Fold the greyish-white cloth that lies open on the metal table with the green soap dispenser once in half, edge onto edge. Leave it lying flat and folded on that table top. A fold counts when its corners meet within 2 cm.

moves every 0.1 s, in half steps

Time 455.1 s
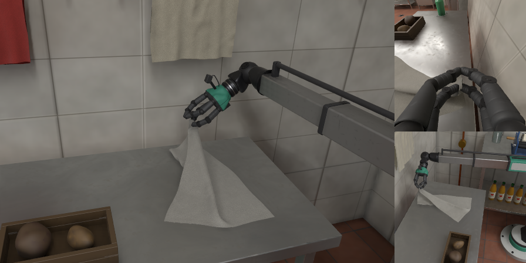C527 R504629523425559471464500593000t518497647i518506648m482505646r482491646e562593519

R471500489500496500500
R469500489500494500500
R477500492
R487500495500498500500
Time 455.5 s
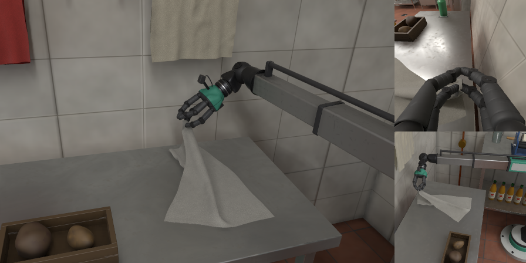C527 R499629521425559469461500592000t518497647i518506648m482505646r482491646e556593518

hold
hold
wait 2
R500504500
R500516500e500516500
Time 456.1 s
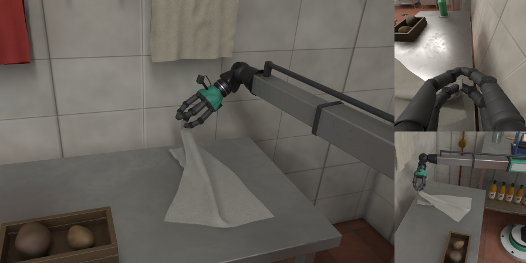C527 R498630521426559468461500592000t518497647i518506648m482505646r482491646e555593518

R500532500e500532500
R500546500e498540500
R500554500e496544498
R500554500e496544498
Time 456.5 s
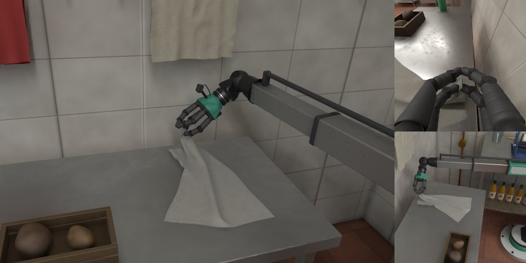C527 R498639521426560468461500592000t518497647i518506649m482505646r482491646e555602518

R500548500e498542500
R500538500e502542502
R500520500e502526502
hold
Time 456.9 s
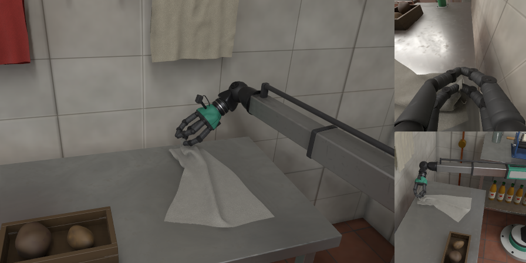C527 R498647521426559468461500592000t518497647i518506649m482505646r482491646e555610518

hold
hold
hold
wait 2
R504500504500492500500
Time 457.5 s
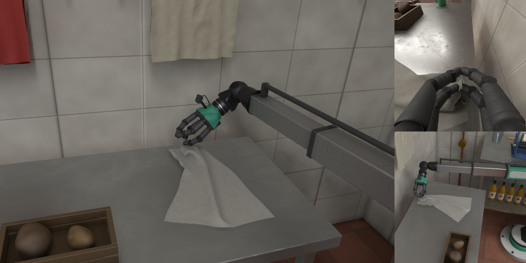C527 R498646520426559468460500592000t518497647i518506648m482505646r482491646e555610518

R507500507500484500500
R509500509500478500500
R511500509500474500500r500536476
R513500509500472500500
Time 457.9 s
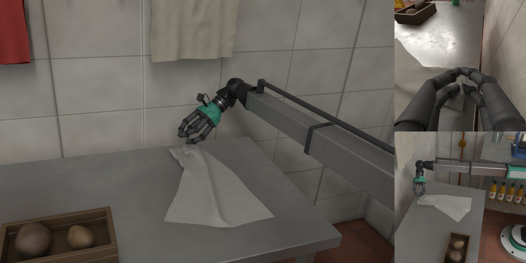C527 R500646522433559455444500583000t518497647i518506648m482505647r482493645e554610526

R511500509500474500500
R509500507500480500500
R507500505500486500500
R504500502500492500500
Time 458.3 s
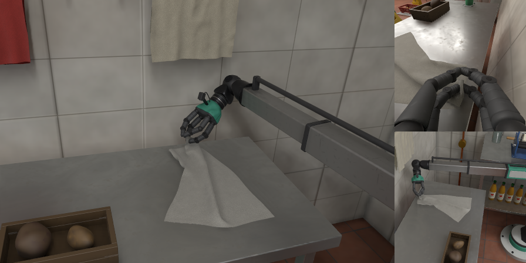C527 R502646523439559446433500575000t518497647i518506649m482505647r482493645e551610534

Rm500462472
R500500500
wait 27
R493486495495506507500
R485472490489512513500
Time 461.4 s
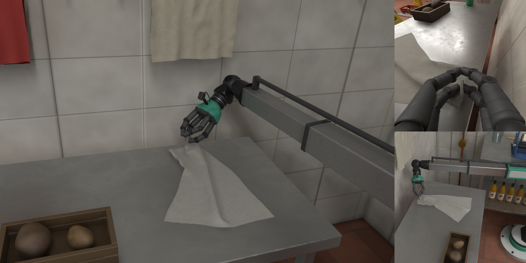C527 R502645523438557446434500575000t518497647i518506649m482505647r482493645e552610534

R474460483486516518500
R465450478482518522500
R459444472482516524500
R455444471485514526500
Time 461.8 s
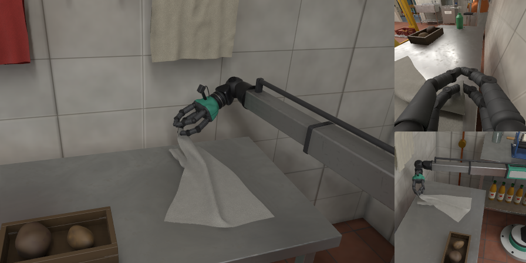C527 R495636519425542448443500582000t518497647i518506648m482505647r482493645e553610527

R448448469486510524500
R444454468488508519500
R436468463492506515500
R433480461495502509500
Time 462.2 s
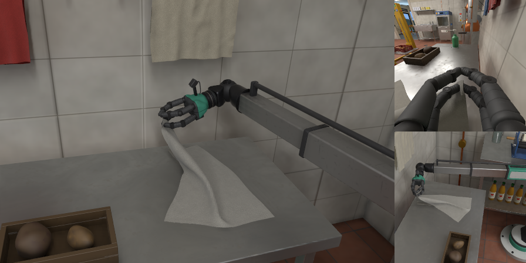C527 R481624510416523451450500586000t518497647i518506649m482505647r482493645e546610519

R429490459496500504500
R431496461
R444498468
R461498478
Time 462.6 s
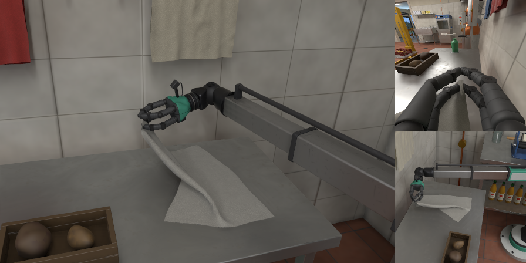C527 R467623502416521451450500586000t518497647i518506649m482505647r482493645e533610512

R481498488
hold
hold
R500500500
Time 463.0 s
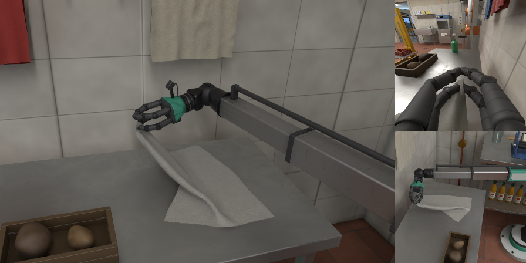C527 R465623501416521451450500586000t518497647i518506649m482505647r482493645e531610510

hold
hold
hold
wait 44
R519502510
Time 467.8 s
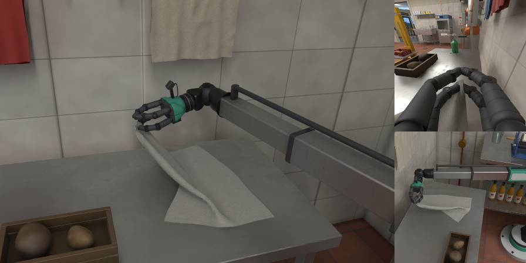C527 R465623501416521451450500586000t518497647i518506649m482505647r482493645e531610510

R539504522
R553508528502500498500
R556514530503500494500
R558520534507500489500
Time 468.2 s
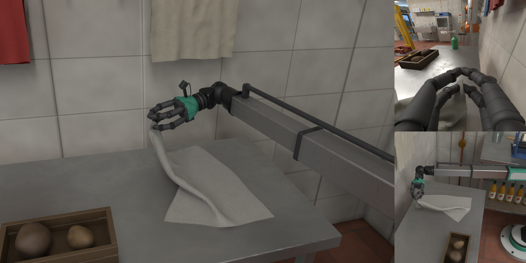C527 R477625507416525451450500586000t518497647i518506649m482505647r482493645e540610515

R556528532509498487500
R552536531510496483500
R545546529510496481500
R543546528512494481500
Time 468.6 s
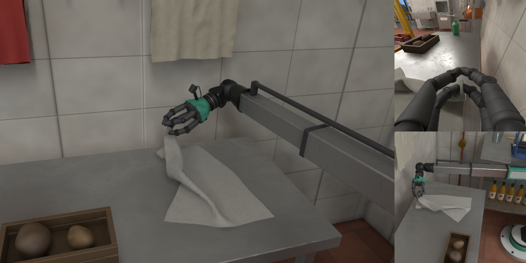C527 R488634514422539452447500585000t518497647i518506649m482505647r482493645e548610522

R547544527512492481500
R549540529512488481500
R547538529512486481500
R539532524510486485500
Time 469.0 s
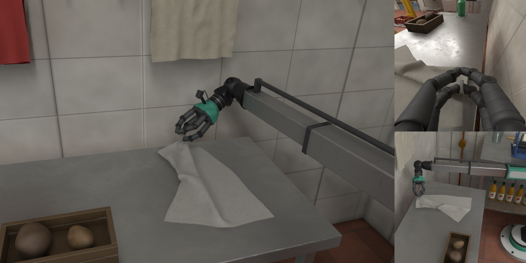C527 R498643520432553449440500580000t518497647i518506649m482505647r482493645e552610529

R528522517509488489500
R515512508505494493500
hold
R500500500
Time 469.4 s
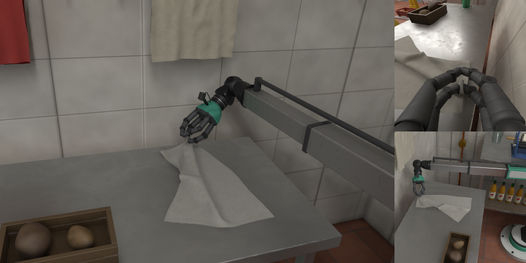C527 R501645522436557448437500577000t518497647i518506649m482505647r482493645e552610532

hold
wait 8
R506502503502498498500
R511506507504496496500
R509504505
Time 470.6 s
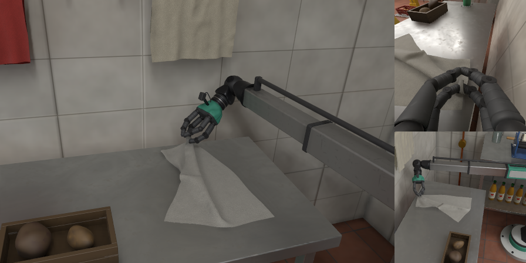C527 R503646523438559448436500577000t518497647i518506649m482505647r482493645e552610533

hold
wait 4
Rt500521486i500466476m500470480r500527484
Rt500501495i500489491m500493493r500507495
Rt500485499i500512497m500513499r500488501
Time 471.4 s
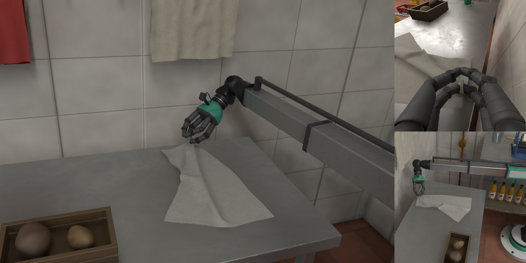C527 R503646523438559448436500576000t518496646i518506647m482506647r482493644e553610533

Rt500483500i500517499m500518500r500483502
Rt500484501m500519501r500481503
Rt500492501m500510501r500490502
Rm500503500r500497500
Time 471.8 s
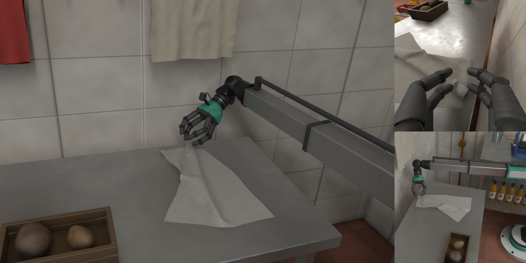C527 R503646523438559448435500576028t518478646i518521646m482524646r482476646e553610533

Rm500499500r500501500
hold
hold
R497482492493502509500t500493500i500507500m500506500r500493500
R494464481486504518500t500488500i500512500m500511500r500488500
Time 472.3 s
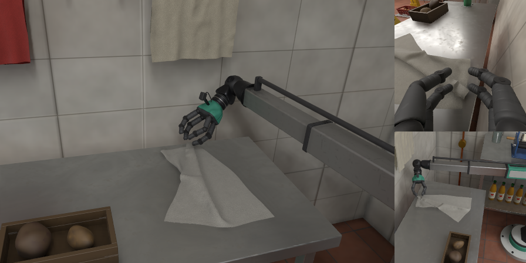C527 R503645522436556447436500577032t518476647i518524646m482524646r482476646e553610533

R489460453486506518500
R484466423488506515500i500507500
R486476405493504511500m500503500
R489488399497502506500
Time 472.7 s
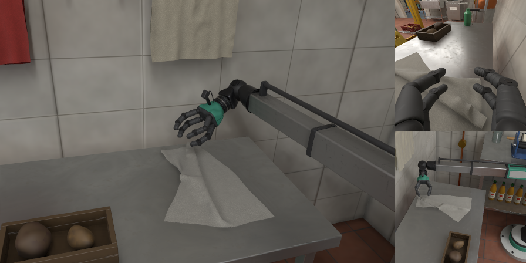C527 R500638510429545445439500579053t518466647i518534646m482534646r482466646e555610519

R491492394
R493496394498500502500
R495498396
R495498394
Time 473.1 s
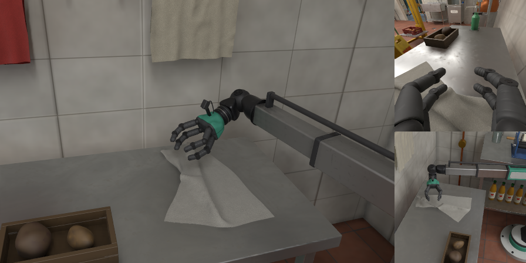C527 R498636484428542445439500579054t518465647i518535646m482535646r482465646e556610496

R497500394500502500500
R497502394
R497502394500500498500
R499504396
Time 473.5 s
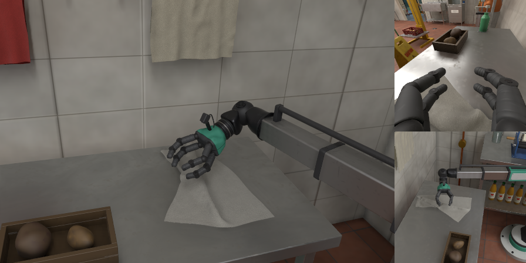C527 R498636460428543446440500580054t518465647i518535646m482535646r482465646e556610473

R501506395502500498500
R501506399502500498500
R501506417502500498500
R502504441
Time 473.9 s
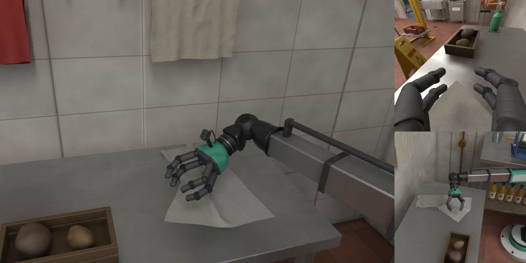C527 R498638438428545447440500580054t518465647i518535646m482535646r482465646e558610452

R501502472
hold
R500502500
R500500500500500500500
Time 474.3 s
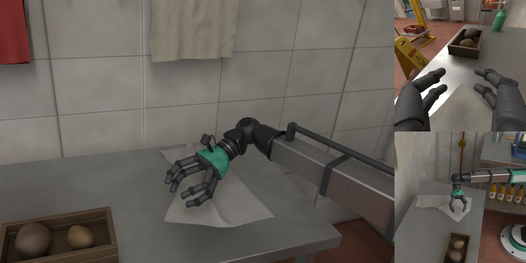C527 R498638435428545447440500580054t518465647i518535646m482535646r482465646e558610448

hold
R500490500e500490500
R500476500e500476500
R500458500e500462502
